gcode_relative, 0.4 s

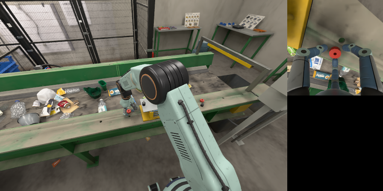R 521 198 14, 0 1 -100, 1 100 1, 45, tips 0 -31 146, 26 15 146, -26 15 146. Base. Camera 51 192 639, 69 -16 -71, -22 -97 0

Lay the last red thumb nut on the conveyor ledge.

G91 G1 X-0.2 Y0.1 Z11.1 A0.0 B0.0 C0.0 S12.7
M100 (thumb) 0.0 16.4 -4.7
M100 (index) -20.5 -11.8 -7.5
M100 (middle) 20.6 -12.4 -7.9
